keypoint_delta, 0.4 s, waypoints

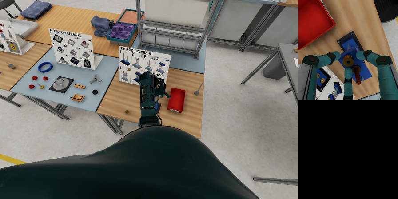R 55 759 450, 1 100 0, -97 1 -24, 41, tips 0 -29 152, 25 15 152, -25 14 152. Base. Camera 1720, 0 87 50, 100 0 0

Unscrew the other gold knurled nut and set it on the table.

R501500501499500457497500539t500500500i500500500m500500500 B500500500
